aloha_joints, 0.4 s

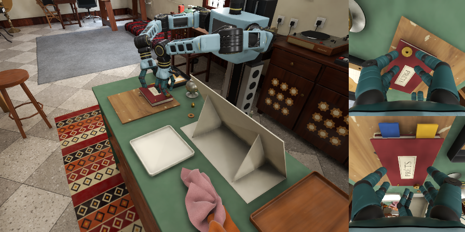R joints 86 28 -91 79 -76 69 45, 539 -34 77, -1 41 -91, -100 -3 0, 80, tips 18 -48 131, 19 48 131, -19 48 132, -19 -48 132. L joints 104 19 -112 84 -74 74 88, 506 58 74, 0 0 -100, 89 46 0, 32, tips 19 24 131, 19 -24 131, -19 -24 131, -19 24 131. Torso joints 624. Base. Camera 892 888 621, -37 -69 -62, -88 47 0
[1.815, 0.334, -1.958, 1.465, -1.298, 1.298, 1.530, 0.29, 0.019, 0.024, 0.131, 0.019, -0.024, 0.131, -0.019, -0.024, 0.131, -0.019, 0.024, 0.131, 1.508, 0.492, -1.591, 1.374, -1.321, 1.197, 0.789, 0.71, 0.018, -0.048, 0.131, 0.019, 0.048, 0.131, -0.019, 0.048, 0.132, -0.019, -0.048, 0.132, 0.624, 0.000, 0.000, 0.000]

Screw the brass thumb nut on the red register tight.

[1.870, 0.322, -2.045, 1.428, -1.219, 1.252, 2.502, 0.29, 0.019, 0.024, 0.131, 0.019, -0.024, 0.131, -0.019, -0.024, 0.131, -0.019, 0.024, 0.131, 1.508, 0.492, -1.591, 1.374, -1.321, 1.197, 0.789, 0.72, 0.018, -0.048, 0.131, 0.019, 0.048, 0.131, -0.019, 0.049, 0.132, -0.019, -0.048, 0.132, 0.624, 0.000, 0.000, 0.000]
